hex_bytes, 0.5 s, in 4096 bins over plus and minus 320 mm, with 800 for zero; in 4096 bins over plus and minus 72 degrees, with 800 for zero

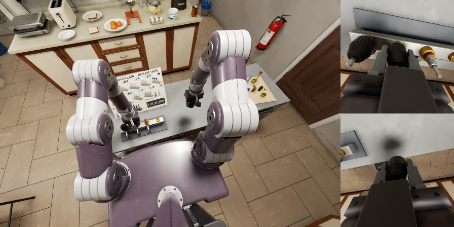R 131 667 418, 0 100 0, 96 0 27, 41. L -236 781 330, 0 100 0, 96 0 28, 42. Base. Camera 1714, 0 89 46, 100 0 0

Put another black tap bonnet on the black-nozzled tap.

80080080080080080098B8017FD813800800800966800800800
